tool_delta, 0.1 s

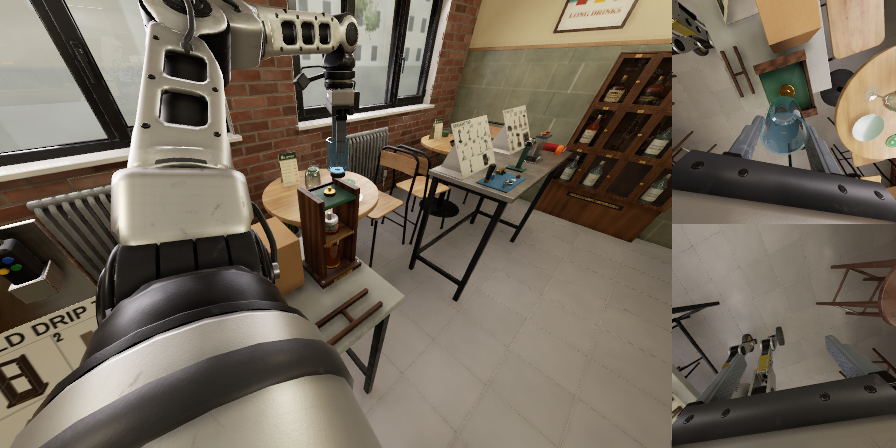R 397 264 -208, 0 100 0, 50 0 -87, 110. L 6 161 575, 0 100 0, -15 0 99, 56. Base. Head 60 35. Camera 589, 0 58 81, 100 0 0

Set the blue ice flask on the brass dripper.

R500500500 L507500508500500500490 B500500500 E500500
